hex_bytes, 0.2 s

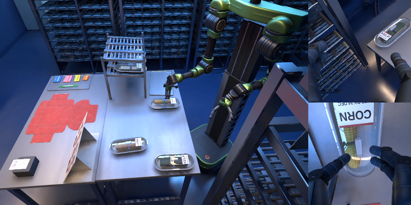R 117 1163 1296, -13 99 -7, 8 -6 -100, 35, tips 0 -25 145, 12 26 146, -12 27 146. L 452 965 847, -37 51 -78, -74 34 57, 116, tips 0 68 146, 12 -66 147, -12 -66 147. Base. Camera 1289, 0 69 72, 100 0 0

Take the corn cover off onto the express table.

7D27FE89B81D8057FCBEA8007F97F78007E78008007EA80080080080080080080013A800800800800800800800800800800800800
